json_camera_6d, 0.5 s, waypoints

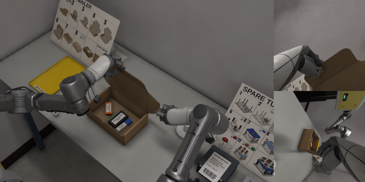R 131 80 1268, -12 -25 96, -99 11 -9, 36, tips 14 25 134, 26 76 135, 7 77 135, -11 44 71. L -68 -91 1287, 49 2 87, -45 86 23, 0, tips 17 -42 134, 27 -56 136, 8 -57 135, -11 -47 60. Base. Camera 1202, 0 -65 -76
{"right": {"position": [0.131, 0.080, 1.268], "rotation": [0.085, 0.962, 0.260, -0.990, 0.112, -0.091], "gripper": 0.036, "thumb": [0.014, 0.025, 0.134], "index": [0.026, 0.076, 0.135], "middle": [0.007, 0.077, 0.135], "ring": [-0.011, 0.044, 0.071]}, "left": {"position": [-0.068, -0.091, 1.287], "rotation": [0.751, 0.502, -0.428, -0.447, 0.865, 0.230], "gripper": 0.000, "thumb": [0.017, -0.042, 0.134], "index": [0.027, -0.056, 0.136], "middle": [0.008, -0.057, 0.135], "ring": [-0.011, -0.047, 0.060]}, "base": [0.000, 0.000, 0.000]}

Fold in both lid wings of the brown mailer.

{"right": {"position": [0.131, 0.080, 1.268], "rotation": [0.085, 0.962, 0.259, -0.990, 0.112, -0.091], "gripper": 0.036, "thumb": [0.014, 0.025, 0.134], "index": [0.026, 0.076, 0.135], "middle": [0.007, 0.076, 0.135], "ring": [-0.011, 0.044, 0.070]}, "left": {"position": [-0.084, -0.052, 1.305], "rotation": [0.752, 0.501, -0.428, -0.254, 0.820, 0.512], "gripper": 0.000, "thumb": [0.021, -0.069, 0.122], "index": [0.021, -0.040, 0.129], "middle": [0.006, -0.043, 0.128], "ring": [-0.011, -0.046, 0.060]}, "base": [0.000, 0.000, 0.000]}
